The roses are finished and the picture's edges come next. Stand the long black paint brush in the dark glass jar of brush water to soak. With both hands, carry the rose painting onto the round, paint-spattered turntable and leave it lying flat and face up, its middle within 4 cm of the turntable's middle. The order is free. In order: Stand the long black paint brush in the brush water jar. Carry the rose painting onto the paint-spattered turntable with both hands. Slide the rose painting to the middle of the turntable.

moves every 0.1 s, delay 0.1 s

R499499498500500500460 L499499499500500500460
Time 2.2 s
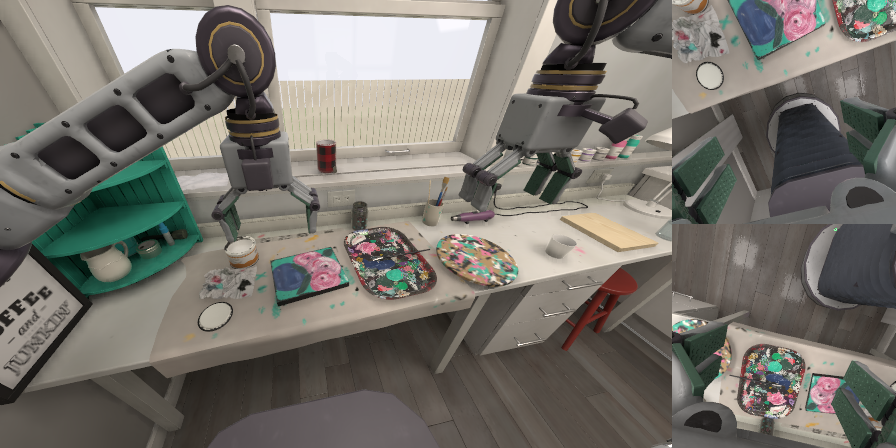C535 R571545329501600500402501482112e639514259 L477557325500600500598500518112e392544293

R504506498499503500460 L497502501501500498460e495501497
R513517498498508501460 L494508506501499495460e488504493
R520526497498512502460 L492513510502499493460e484510491
R524530497497514502460 L491516513502499492460
R523529497497514502500 L491516512502499492470
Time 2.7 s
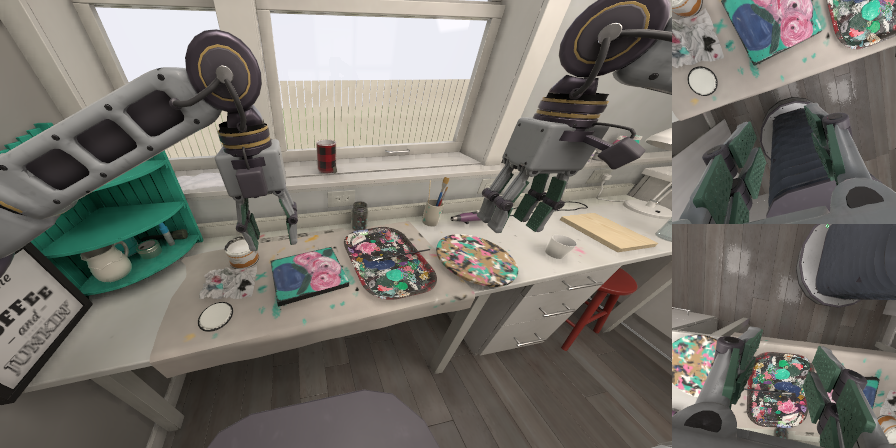C535 R579556328497600497400497498046e646528259 L474563329509600502598490519044e386548289

R515520497498509501500 L493510508502499494500
R506509498499504499500 L495504503502499496500
R503504498499503499500 L496502501
R503503497 L497502501500500498500
R505504498500502500500 L498502502500500498500
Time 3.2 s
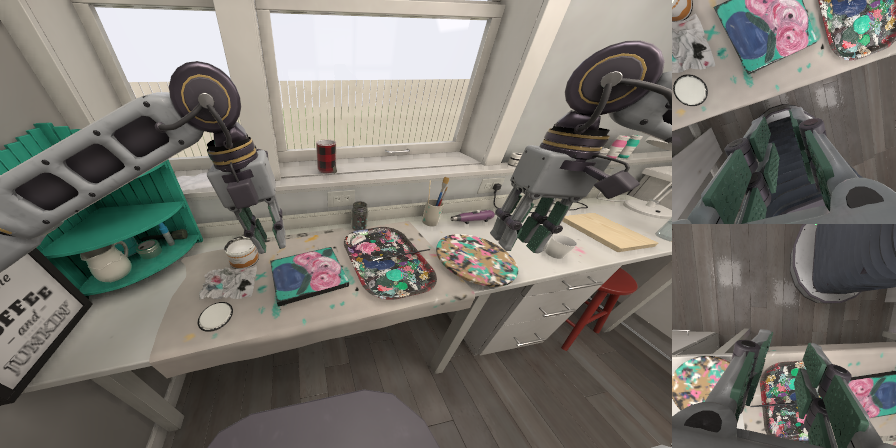C535 R584562328496600495400496509036e650540260 L472567333517598505596483520024e382552286

R505505498500503500500 L498502502
R504505498499503500500 L498502501501500499500
R504505498499503500500e501508501 L497502501501499498500
R504504497e501506499 L496502501501499498500
R504504497500502500500e501507499 L497502502501500498500
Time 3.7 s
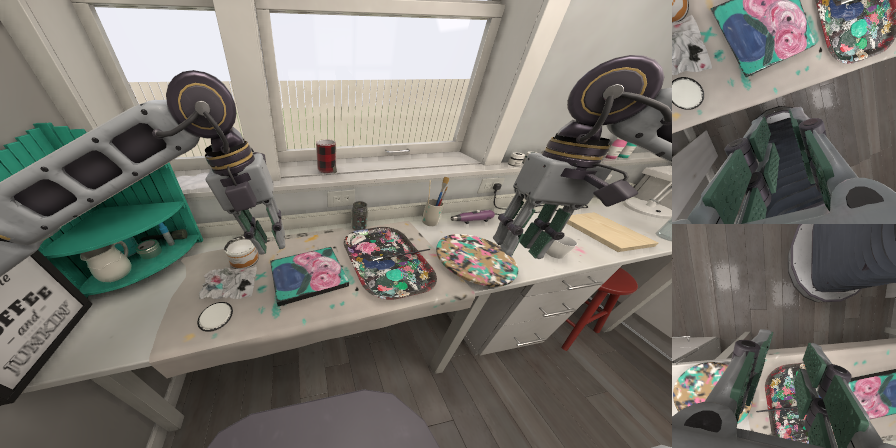C535 R587566328495600494401495514036e651548261 L471568334520598506596480521024e380554285

R503504497500503500500e501508500 L498502502501500498500
R503505497e500501498 L498503501500500498500
R504505498499502500500e501494493 L497502501500500498500
R504504498499502500500e501492492 L497502502501500498500
R506507498499504500500e501490488 L496504503501499497500
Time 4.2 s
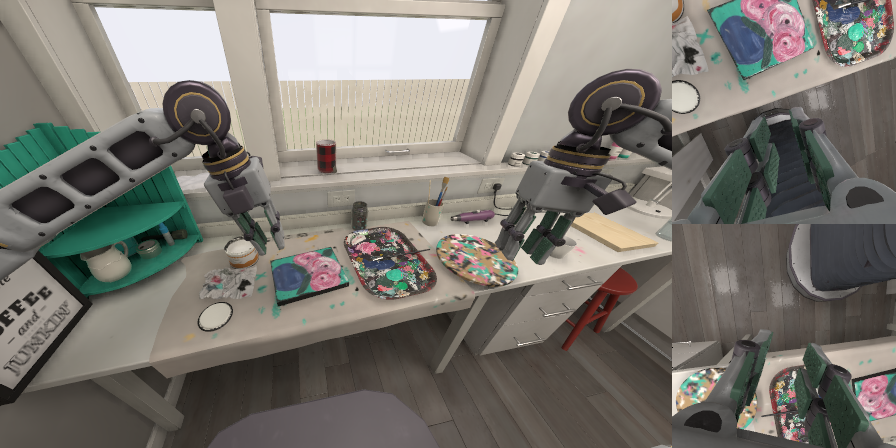C535 R589569328494600493402495518036e651546257 L470571336523597507595476520024e379556284

R513517498499508501500e499480477 L493509507501499495500
R519525499498512502500 L491514511502499492500
R520529504497515502500 L489518514503499490500
R517532517496518502500 L488521517504498489500
R511532528496519503500 L487522518503498489500
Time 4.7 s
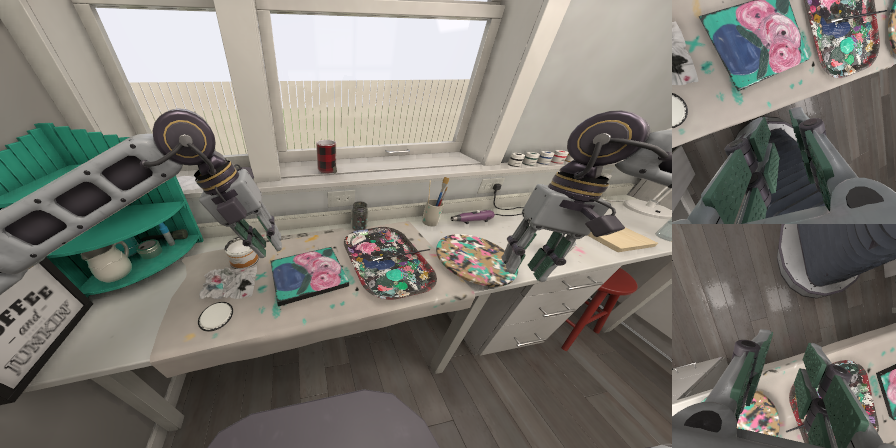C535 R599583332488599490409494542036e651538249 L465579343537592511590461521024e373565277

R502523531497516502500 L489519516503499490500
R496513530498512501500 L490515513503499491500
R493509529499510501500 L490514511503498492500
R493509528499509501500 L491514510502498493500
R493509528499509500500e491547537 L492513510502499493500
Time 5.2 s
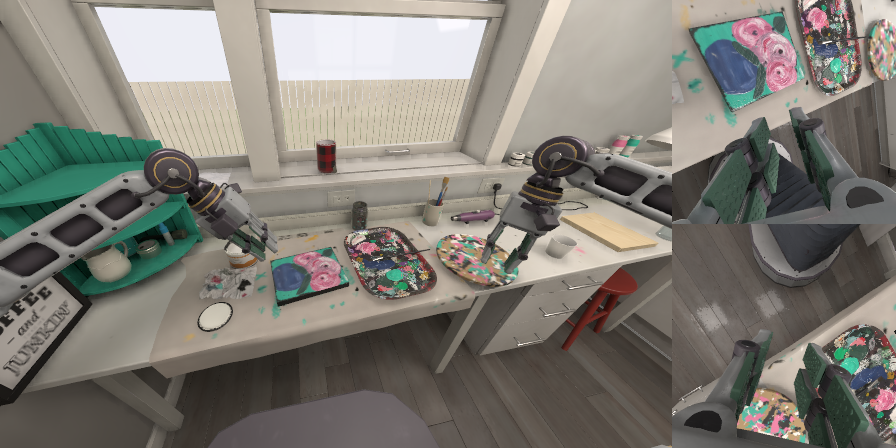C535 R598593348482598488422493563036e650557266 L460589351551584516581446522024e368573269

R493509528499509500500e488538533 L492513511502499492500
R491509532499510501500e484532535 L490515512503499491500
R490512538498513501500e479532539 L488519514503499490500
R489514544498515501500 L487522517503498489500
R488515549498515502500 L487523519503498488500
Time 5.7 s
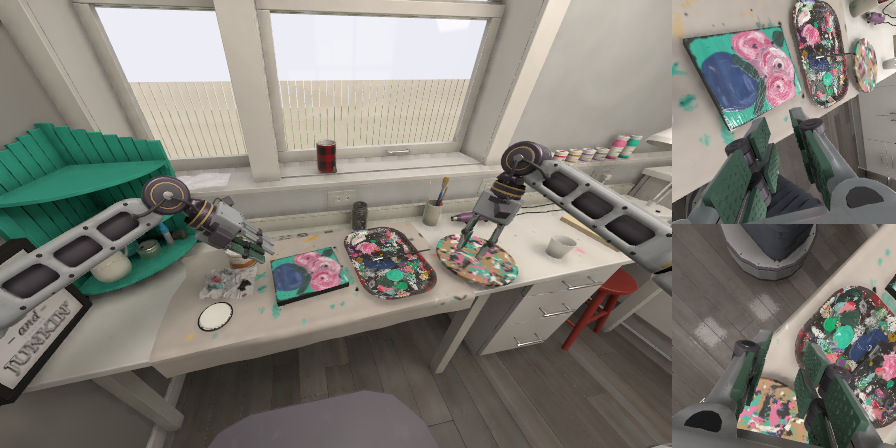C535 R594600369477597489439494579036e641575285 L455599359565573521570432521024e366581263

R488515550497515502500 L486524519504498487500
R489516549498516501500 L487526518504498488500
R489516548498516501500e468503535 L487526516504498489500
R490514547498516502500e468496533 L490526513503498490500
R491516545499515501500 L491527512502498492500
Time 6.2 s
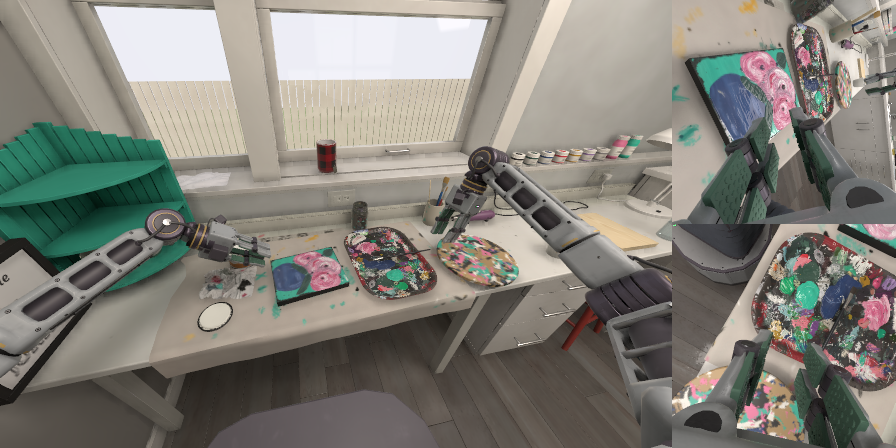C535 R589610396469594489465499594036e623580305 L448614369578556527553417518024e367591259

R491525540500513501500 L493528509502499494500
R493533532500511501500 L495527505502499496500
R496534518 L498523502501499498500
R498529505501502500500 L500517500
R500516499 L500508498500500500500
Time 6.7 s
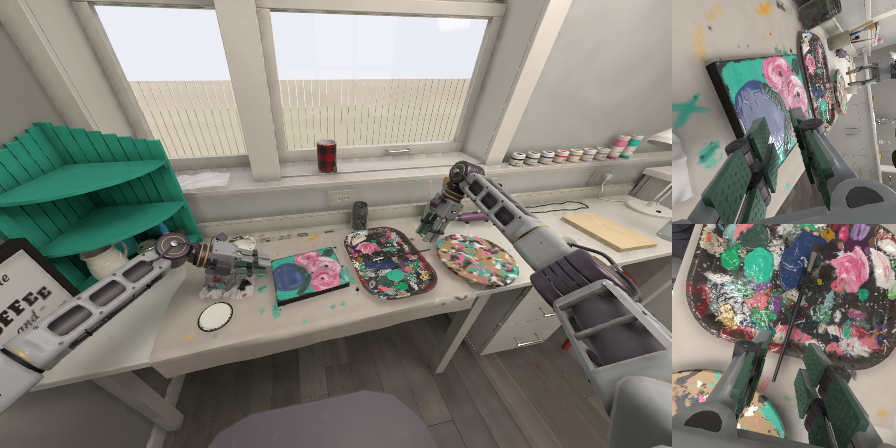C535 R587627410466594492479501598036e611583313 L446628372581550530547413517024e371599258

L500501498
hold
hold
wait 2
R500497498 L500497498
R499496497
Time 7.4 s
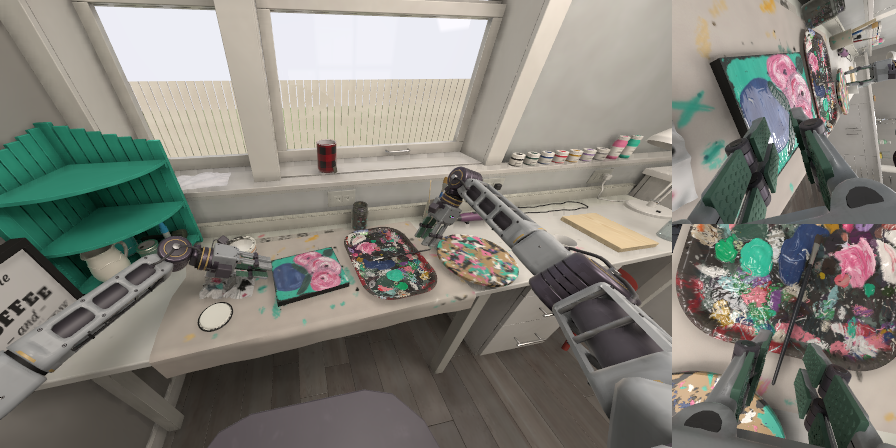C535 R587629410466594493480500598036e611583313 L446629372581550529547413517024e371599258

hold
hold
hold
R502507501500502500500
R504516502500504500500
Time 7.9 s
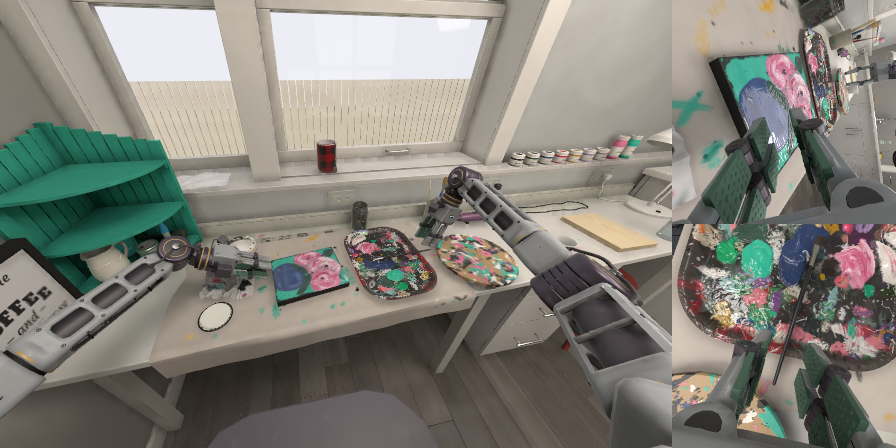C535 R587629410466594493481500598036e612584313 L446628372581550529547413517024e371599258

R504521501
R502520500500501499500
R501516500501501499500
R500511499 L499498499
R500508498
